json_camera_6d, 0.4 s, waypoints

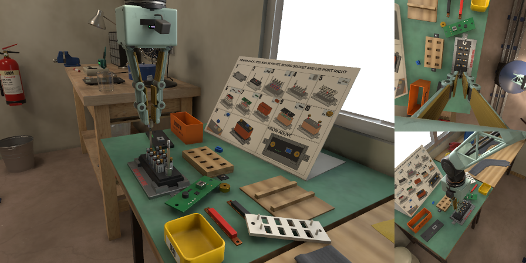R -119 -44 652, -2 94 34, -88 14 -46, 14. Camera 325, 2 -94 -34
{"arm": {"position": [-0.119, -0.044, 0.652], "rotation": [0.478, 0.308, -0.823, -0.878, 0.141, -0.457], "gripper": 0.014}}

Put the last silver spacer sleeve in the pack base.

{"arm": {"position": [-0.119, -0.018, 0.662], "rotation": [0.486, 0.306, -0.818, -0.874, 0.149, -0.463], "gripper": 0.009}}
